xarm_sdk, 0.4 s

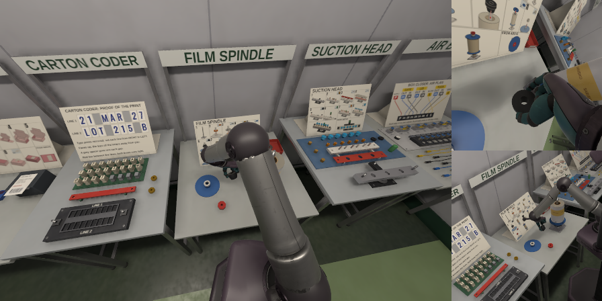R 490 241 105, -15 -15 -98, 72 -70 0, 35, tips 15 12 124, 15 79 125, 6 45 63, -10 43 56, -22 42 51. Base. Head 13 48. Camera 19 173 826, 65 15 -74, 22 -98 0
arm.set_servo_cartesian([490.0, 241.3, 104.7, -180.0, 12.2, 46.0])
arm.set_gripper_position(309)
arm.move_thumb(15.2, 12.5, 124.3)
arm.move_index(14.9, 79.5, 125.4)
arm.move_middle(6.4, 45.3, 62.6)
arm.move_ring(-10.0, 43.0, 55.8)
arm.move_little(-21.9, 42.0, 50.9)
base.move(0.0, 0.0, 0.0)
head.move(12.8, 48.0)

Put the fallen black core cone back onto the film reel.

arm.set_servo_cartesian([483.0, 255.3, 135.3, -179.8, -4.7, 56.0])
arm.set_gripper_position(173)
arm.move_thumb(16.2, 33.6, 121.3)
arm.move_index(17.0, 58.6, 121.6)
arm.move_middle(6.5, 44.5, 63.1)
arm.move_ring(-10.2, 43.3, 55.7)
arm.move_little(-21.4, 41.5, 51.2)
base.move(0.0, 0.1, 0.0)
head.move(12.7, 48.0)
